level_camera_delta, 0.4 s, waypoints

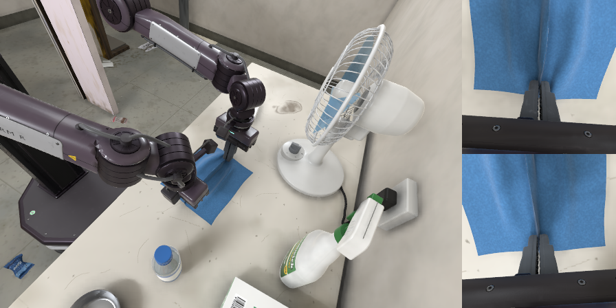R -39 518 249, 9 99 12, 80 0 -60, 2. L 63 518 391, -8 99 -12, -81 0 59, 2. Camera 1333, 11 79 61, 99 -13 0

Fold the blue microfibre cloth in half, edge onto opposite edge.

R503474498497500496501 L504475497497500497502
